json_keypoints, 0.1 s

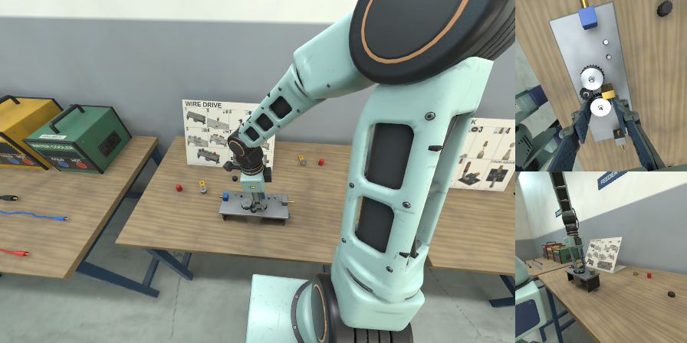R 345 166 118, 0 -14 -99, 100 2 0, 42. Base. Camera -3 143 692, 64 6 -76, 10 -100 0
{"arm": {"points": [344.3, 183.5, 236.5, 313.8, 165.8, 117.6, 375.8, 166.9, 117.7]}, "base": [0.0, 0.0, 0.000]}

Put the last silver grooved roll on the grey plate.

{"arm": {"points": [343.9, 182.8, 236.4, 311.2, 165.1, 117.6, 377.3, 166.2, 117.6]}, "base": [-0.1, 0.1, 0.000]}
